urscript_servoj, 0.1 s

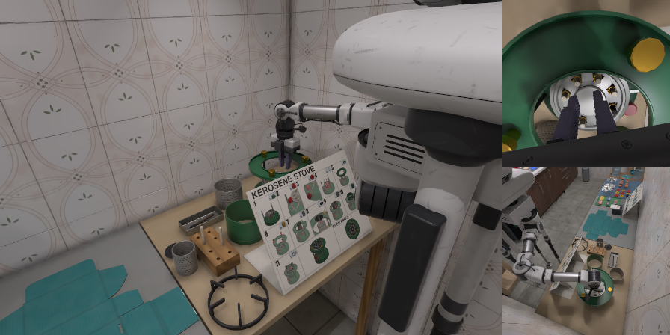R joints 65 94 -94 85 -86 86 -79, 773 -227 159, 0 0 -100, -99 -14 0, 21. Torso joints 658. Base. Camera 21 462 671, 73 -51 -45, -59 -80 -5
servoj([1.1431, 1.6444, -1.6426, 1.4846, -1.4939, 1.5029, -1.3709])
rq_move(207)
set_torso([0.658])
set_base([0.000, 0.000, 0.0000])

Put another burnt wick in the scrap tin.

servoj([1.1645, 1.6471, -1.6370, 1.5451, -1.4950, 1.5036, -1.4894])
rq_move(210)
